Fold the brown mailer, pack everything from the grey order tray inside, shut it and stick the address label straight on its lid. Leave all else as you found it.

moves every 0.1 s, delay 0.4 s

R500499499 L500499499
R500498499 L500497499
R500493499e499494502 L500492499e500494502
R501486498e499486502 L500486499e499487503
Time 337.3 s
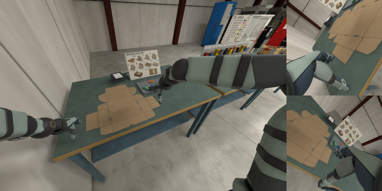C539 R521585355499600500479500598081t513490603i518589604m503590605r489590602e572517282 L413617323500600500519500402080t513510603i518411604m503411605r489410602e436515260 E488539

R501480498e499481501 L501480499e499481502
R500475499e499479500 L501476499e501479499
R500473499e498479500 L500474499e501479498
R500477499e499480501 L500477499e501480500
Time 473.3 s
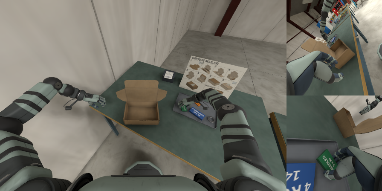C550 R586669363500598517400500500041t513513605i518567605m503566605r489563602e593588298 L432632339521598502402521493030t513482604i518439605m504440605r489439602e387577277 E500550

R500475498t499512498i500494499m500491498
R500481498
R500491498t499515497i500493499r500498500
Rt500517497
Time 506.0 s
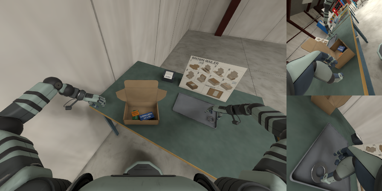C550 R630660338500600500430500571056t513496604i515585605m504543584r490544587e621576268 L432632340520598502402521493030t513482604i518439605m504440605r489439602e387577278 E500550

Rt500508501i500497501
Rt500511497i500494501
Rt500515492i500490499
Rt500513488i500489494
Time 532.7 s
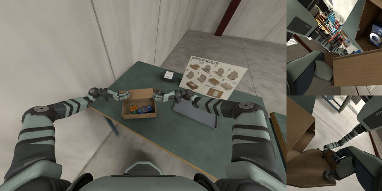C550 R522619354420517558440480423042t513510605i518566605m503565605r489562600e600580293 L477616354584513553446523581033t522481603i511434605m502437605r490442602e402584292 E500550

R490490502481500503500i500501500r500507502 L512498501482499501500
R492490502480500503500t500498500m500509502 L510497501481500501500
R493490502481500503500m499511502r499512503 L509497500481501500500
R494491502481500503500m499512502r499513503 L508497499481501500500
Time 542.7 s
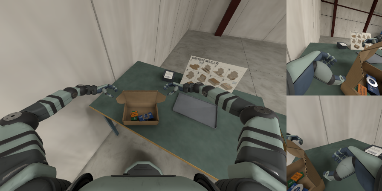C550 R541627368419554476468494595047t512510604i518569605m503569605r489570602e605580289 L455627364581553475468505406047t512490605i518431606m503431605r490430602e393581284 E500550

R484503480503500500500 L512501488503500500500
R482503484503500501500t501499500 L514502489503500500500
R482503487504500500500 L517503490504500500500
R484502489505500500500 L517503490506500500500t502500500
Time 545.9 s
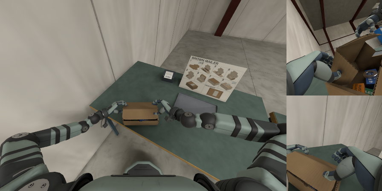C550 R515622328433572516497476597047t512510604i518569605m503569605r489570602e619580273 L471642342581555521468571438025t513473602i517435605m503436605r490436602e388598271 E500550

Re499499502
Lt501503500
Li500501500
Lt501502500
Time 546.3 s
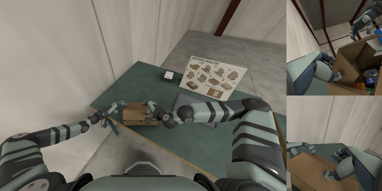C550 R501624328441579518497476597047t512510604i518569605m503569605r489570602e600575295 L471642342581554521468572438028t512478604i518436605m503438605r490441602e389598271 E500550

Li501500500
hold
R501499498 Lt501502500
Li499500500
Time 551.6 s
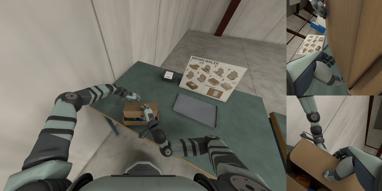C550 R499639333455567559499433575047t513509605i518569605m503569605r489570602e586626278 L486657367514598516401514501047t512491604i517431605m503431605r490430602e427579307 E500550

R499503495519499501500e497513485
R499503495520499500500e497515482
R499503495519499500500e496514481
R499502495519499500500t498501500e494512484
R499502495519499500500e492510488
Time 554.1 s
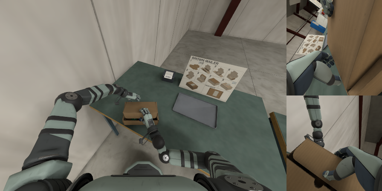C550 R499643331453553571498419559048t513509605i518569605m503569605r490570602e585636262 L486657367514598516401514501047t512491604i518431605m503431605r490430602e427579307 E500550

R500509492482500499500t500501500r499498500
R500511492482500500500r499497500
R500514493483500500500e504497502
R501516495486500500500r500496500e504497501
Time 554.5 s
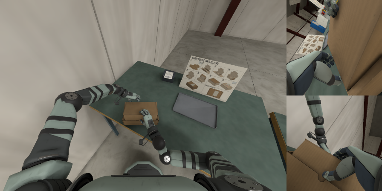C550 R499646328453560565498426567048t513509605i518569605m503570605r490571602e586636262 L486657367514598516401514501047t512491604i518431605m503431605r490430602e427579307 E500550

R501516497490500500500
R501509499495500500500m500501500
R500504498m500502500r500495500 L500498500
R499494498 L497493505500498500500
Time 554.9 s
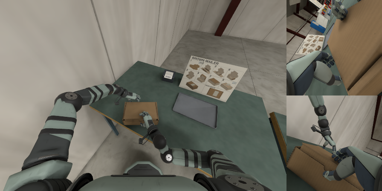C550 R499651325453575546497446584046t513510605i518569605m503569605r489572603e587635263 L486657367514598516401514501047t512491604i518431605m503431605r490430602e427579306 E500550

R502483497r499492499 L492485508500497500500
R515476495500498502500r499496499 L481477503
R530477493501497503500r500501500 L470472496
R537479492502497503500r500503501e548466490 L465470493
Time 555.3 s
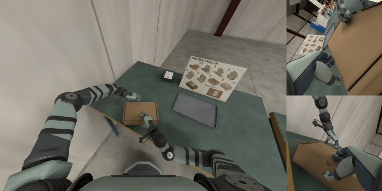C550 R499654325453579540497454589046t513510605i518569605m504569605r490573602e588634264 L486657368514598516401514501047t512491604i518431605m503431605r490430602e427579307 E500550

R539479492502497504500e548460487 L465470493
R539481492502496504500r500502500e546453485 L465471494
R536482494502496504500e539452484 L467474495
R522488496 L480484496
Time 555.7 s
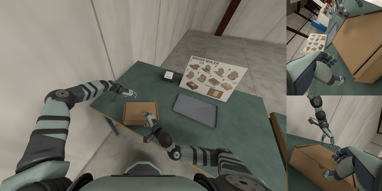C550 R506647323451578538496454589047t513510605i518569605m503569605r489566602e598628263 L478648369513598516401514498047t512491604i518431605m503431605r490430602e421573304 E500550

R507496497 L493494497
L499499500
hold
hold
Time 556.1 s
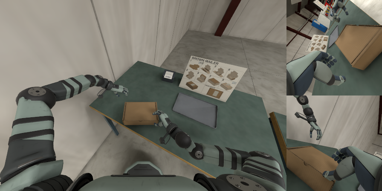C550 R522638320445574538494451587047t513510605i518569605m503569605r489569602e617609257 L462636367513598517401514499047t512491604i518431605m503431605r490430602e410564299 E500550

hold
L500498497
L500498497
hold
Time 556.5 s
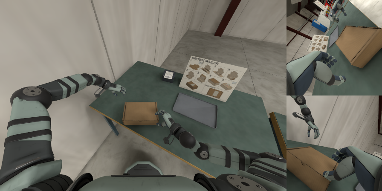C550 R524637320444574537494451587047t513510605i518569605m503569605r489570602e618607255 L461635367513598516401514499047t512491604i518431605m503431605r490430602e410564298 E500550

L500499499
hold
hold
R519493508502507496500t500503500i500496500m500496500r500496500 L497493500500494496500t500496500i500504500m500503500r500504500
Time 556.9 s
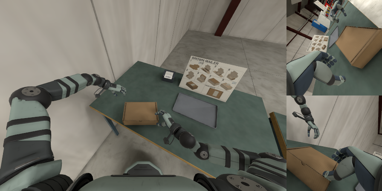C550 R524637320444574538494451587047t513510605i518569605m503569605r489570602e618607256 L461635366513598516401514499047t512491604i518431605m503431605r490430602e410563298 E500550

R538486517505513493500t500505500i500495500m500495500r500495500 L494486501501489493500t500495500i500505500m500505500r500505500
R544483519506515492500i500495500m500495500r500495500 L492484501501488493500t500495500i500505500r500505500
R543484519506516492500t500505500i500495500m500495500r500495500 L493484501502488493500t500495500i500505500m500505500r500505500
R544485520506516492500t500504500i500495500m500495500r500495500 L493485502502488493500t500496500m500504500r500504500
R544485520506516492500t500504500e503495496 L493485502501488493500t501500500i500501500m501500500
R544485520506516491500m500499500e501498498 L494485502501488493500t501490498i499506499m500503499
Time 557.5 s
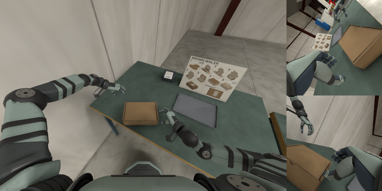C550 R532634324452575545499448586042t513512605i518566605m503566605r489567602e620603254 L460632367517597518402519491042t512488604i518434605m503433605r490433602e406563295 E500550

R543485520505516491500t500508498i500496499m500498499r500499500e500499501 L493485502501488493500t500499500i500501500m500501500
R543484521506516492500t500501500i500499500m500499500 L493484502501488493500t500495499i500503499
R543485520506516492500 L493485502502488493500t499502501i500498501
R543485520506516492500i500502501 L493484502502487492500e488506487
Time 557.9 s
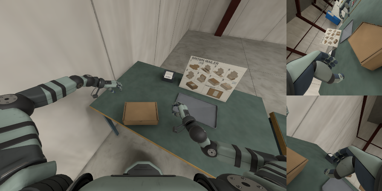C550 R553627333474575561513440579031t513517605i518560605m503561605r489561602e623599252 L457625369523594524408529474033t513484604i518439605m503438605r490438602e398564290 E500550

R543485521506516492500t500499500i500501500 L493485501501487492500e490507489
R543485521506516491500 L494485501501488493500t500501500e491505489
R543485521505515491500 L494485502502488493500
R543484522506515492500 L494484502502488493500
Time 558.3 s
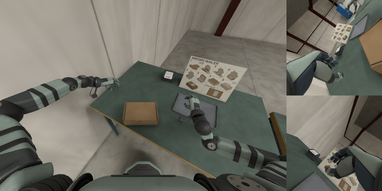C550 R573621343499571570523432569026t513520604i518559605m503559605r489560602e623598253 L454618370529591530418539458027t513480604i518441605m503439605r490438602e393565284 E500550

R544485521506516492500 L494484501501488493500
R544485521506516492500e489511516 L494484502501488493500
R540486520505515492500 L494486502502489494500
R524492511503509495500 L496491500501493496500
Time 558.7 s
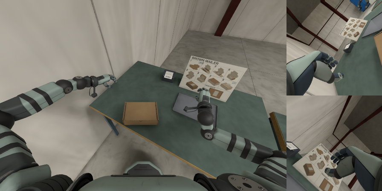C550 R593614353525564573529423557028t513519604i518559605m503559605r489560602e621599256 L451611372532587538433549445030t513482604i517439606m503439605r490439602e388567278 E500550

R507496503
hold
hold
hold
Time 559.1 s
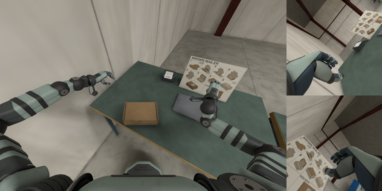C550 R613608362549553569531415543028t513519604i518559605m503559605r489560602e618603263 L449605373534583545449556435030t513482604i517439606m503439605r490439602e385568274 E500550

hold
L500500500
R499499499 L500501500
hold
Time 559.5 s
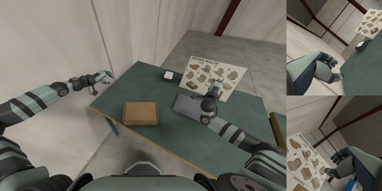C550 R615607363551552569531414541028t513519604i518559605m503559605r489560602e617603264 L448604373534582546451557434030t513482604i517439606m503439605r490439602e385568274 E500550

hold
hold
B502503505
B507510518
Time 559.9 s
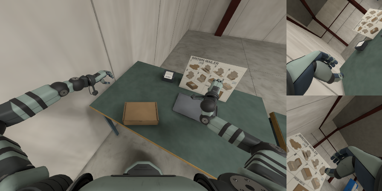C550 R614607363551552569531414542028t513519604i518559605m503559605r489560602e617603264 L448604373534582546451557434030t513482604i517439606m503439605r490439602e385568274 E500550

B514519536
B519527550
B521531558
B521531558
L500497496 B519527550
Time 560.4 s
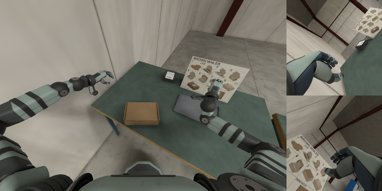C550 R614607364551552569531415541028t513519604i518559605m503559605r489560602e615603265 L448604374534582546451557434030t513482604i517439606m503439605r490439602e383568275 E500550

B513519535
B506509517
hold
hold
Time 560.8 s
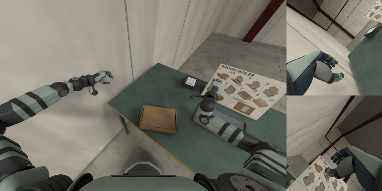C550 R614607363551552569531415542028t513519604i518559605m503559605r489560602e618603263 L448605373534582545451557434030t513482604i517439606m503439605r490439602e386568273 E500550

hold
hold
hold
hold
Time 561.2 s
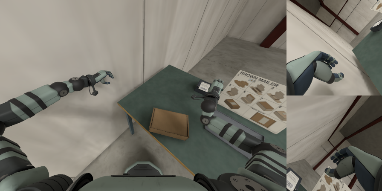C550 R615606363551552569531414541028t513519604i518559605m503559605r489560602e619603263 L449604373534582546451557434030t513482604i517439606m503439605r490439602e386567273 E500550

R500499498
hold
hold
hold
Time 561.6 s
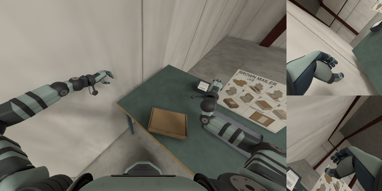C550 R614607363551552569531414542028t513519604i518559605m503559605r489560602e617603264 L448604374534582546451557434030t513482604i517439606m503439605r490439602e385568274 E500550

R499503499e499504501 L499503499e501504502
R499509499e499511501 L499510499e501511502
R499517499e499518501 L500518499e501517502
R500523499e499522501 L501523499e502521503
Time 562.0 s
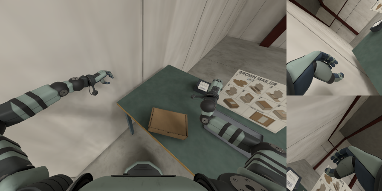C550 R614607363551552569531414541028t513519604i518559605m503559605r489560602e617603264 L448604373534582546451557434030t513482604i517439606m503439605r490439602e385568274 E500550

R500525499e499523501 L500524499e501522502
R500522499e499522501 L500522499e501522502
R500520498e499521501 L500520498e501521502
R500518498e499520501 L500518498e501520502
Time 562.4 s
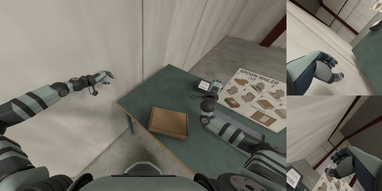C550 R614607363551552569531414542028t513519604i518559605m503559605r489560602e617603264 L448605374534582546451557434030t513482604i517439606m503439605r490439602e385568274 E500550

R499517499e499520501 L500517498e501519502
R499516499e500519501 L500517499e501518502
R500512499e501517501 L500512499e501517501
R500505499
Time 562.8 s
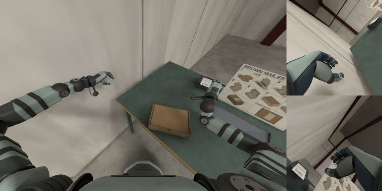C550 R614609363551552569531414541028t513519604i518559605m503559605r489560602e617604264 L448606373534582546451557434030t513482604i517439606m503439605r490439602e385568274 E500550

L500499499
hold
R500500498
hold
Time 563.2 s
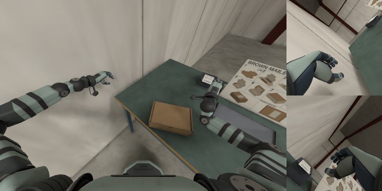C550 R614607363551552569531414542028t513519604i518559605m503559605r489560602e617603264 L448605373534582546451557434030t513482604i517439606m503439605r490439602e385568274 E500550

R501501503
R505504519
R510506535
R512508542e484509521
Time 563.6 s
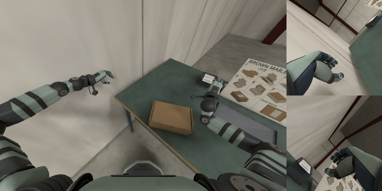C550 R614607363551552569531414541028t513519604i518559605m503559605r489560602e617603264 L448604374534582546451557434030t513482604i517439606m503439605r490439602e385567274 E500550

R510507539
R505505522
hold
hold
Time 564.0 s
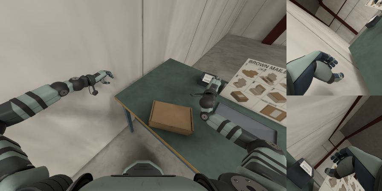C550 R617608372551552569531414542028t513519604i518559605m503559605r489560602e615603268 L448604374534582546451557434030t513482604i517439606m503439605r490439602e385567274 E500550

hold
hold
hold
R500499500
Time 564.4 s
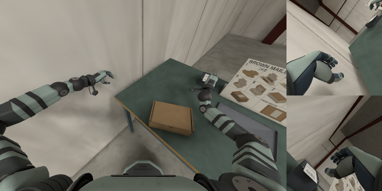C550 R620611382551552569531415542028t513519604i518559605m503559605r489560602e610606273 L448604373534582546451557434030t513482604i517439606m503439605r490439602e385567273 E500550

hold
hold
hold
R509519506
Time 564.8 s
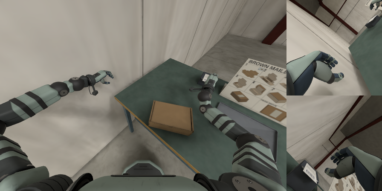C550 R620611382551552569531415542028t513519604i518559605m503559605r489560602e610606273 L448604374534582546451557434030t513482604i517439606m503439605r490439602e385567274 E500550

R518539514
R520542518501501499500
R518533518
R515522517500500500500
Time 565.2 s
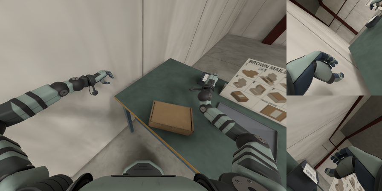C550 R620611383551552569531414541028t513519604i518559605m503559605r489560602e611606273 L448604373534582546451557434030t513482604i517439606m503439605r490439602e385568274 E500550

R513512515
R511505514
R510501512
R506499507
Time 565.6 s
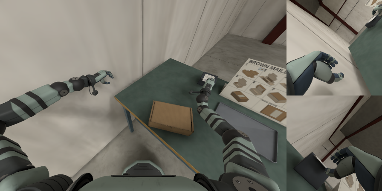C550 R628628391552551569531414541028t513519604i518559605m503559605r489560602e602611279 L448604373534582546451557434030t513482604i517439606m503439605r490439602e385567274 E500550

hold
hold
Rt500502500i500499500m500498500r500498500
Rt500505500i500496500m500495500r500495500
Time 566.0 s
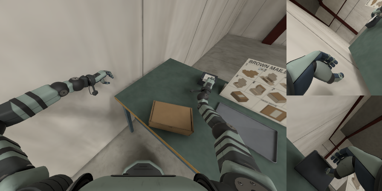C550 R633631398551552569531414541028t513519604i518559605m503559605r489560602e594611287 L448604373534582546451557434030t513482604i517439606m503439605r490439602e385567274 E500550

hold
Rt500504500i500496500m500495500r500495500
Rt500504500i500496500m500495500r500495500
Ri500496500m500495500r500495500
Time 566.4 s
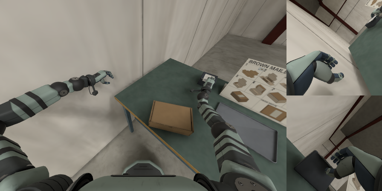C550 R633631398551552568531414541026t513520604i518559605m503558605r489559602e593610288 L448604373534582546451557434030t513482604i517439606m503439605r490439602e385567274 E500550

Rt500504500i500496500m500495500r500495500
Rt500504500i500495500m500495500r500495500
Rt500504500i500495500m500495500r500495500
Rt500504500i500495500m500495500r500495500
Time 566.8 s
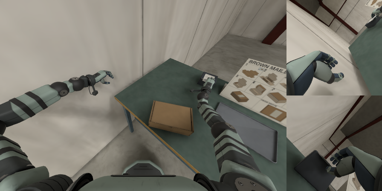C550 R633631398551552568531414541016t513525604i518554605m503552605r489553602e593610288 L448604373534582546451557434030t513482604i517439606m503439605r490439602e385567274 E500550

Rt500504500i500495500m500495500r500495500
Rt500504500i500495500r500496500
Rt500501500m500499499r500496500
Rt500507497i500497498m500498498r500496500
